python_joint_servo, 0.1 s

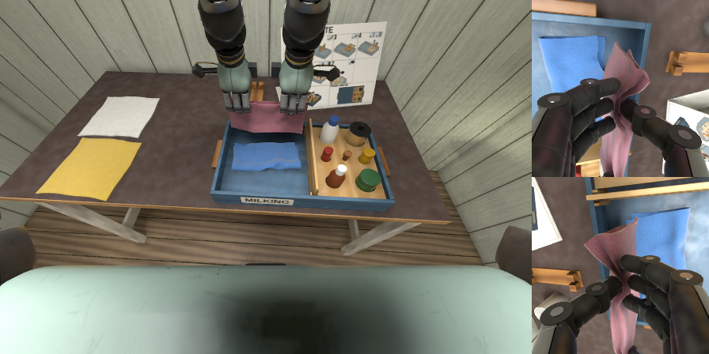R joints 129 16 -117 98 -68 20 -7, 586 -71 1018, 25 -2 -97, -97 6 -26, 5, tips 0 -8 143, 23 9 145, 0 15 147, -23 8 145. L joints 127 17 -116 96 -67 19 -15, 596 72 1016, 26 -2 -97, 96 -5 26, 5, tips 0 9 143, 23 -9 145, 0 -14 146, -23 -10 145. Torso joints 655. Base. Head 0 58. Camera 125 2 1367, 52 0 -85, 0 -100 0
right.servo_j([2.243, 0.281, -2.048, 1.705, -1.182, 0.340, -0.120])
right.gripper.move(0.005)
right.move_thumb(0.000, -0.008, 0.143)
right.move_index(0.023, 0.009, 0.145)
right.move_middle(0.000, 0.015, 0.147)
right.move_ring(-0.023, 0.008, 0.145)
left.servo_j([2.214, 0.304, -2.031, 1.681, -1.172, 0.323, -0.264])
left.gripper.move(0.005)
left.move_thumb(0.000, 0.009, 0.143)
left.move_index(0.023, -0.009, 0.145)
left.move_middle(0.000, -0.014, 0.146)
left.move_ring(-0.023, -0.010, 0.145)
torso.move(0.655)
base.move(0.000, 0.000, 0.000)
head.move(-0.001, 1.014)

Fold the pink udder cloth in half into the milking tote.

right.servo_j([2.245, 0.284, -2.046, 1.709, -1.183, 0.340, -0.119])
right.gripper.move(0.000)
right.move_thumb(0.000, -0.002, 0.141)
right.move_index(0.023, 0.008, 0.145)
right.move_middle(0.000, 0.008, 0.144)
right.move_ring(-0.023, 0.008, 0.144)
left.servo_j([2.215, 0.304, -2.029, 1.685, -1.173, 0.322, -0.262])
left.gripper.move(0.000)
left.move_thumb(0.000, 0.003, 0.141)
left.move_index(0.023, -0.007, 0.144)
left.move_middle(0.000, -0.009, 0.144)
left.move_ring(-0.023, -0.008, 0.145)
